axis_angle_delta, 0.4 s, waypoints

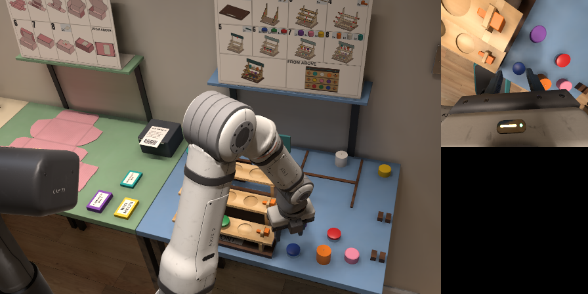R 355 -251 86, 16 4 -99, 20 -98 -1, 52. Base. Camera -417 -141 1090, 75 4 -66, -4 -99 -11

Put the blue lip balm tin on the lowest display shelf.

position: -0.3 -1.3 -5.7; rotation: 0.07 -0.54 0.84 5.6
base: 0.0 0.0 0.0
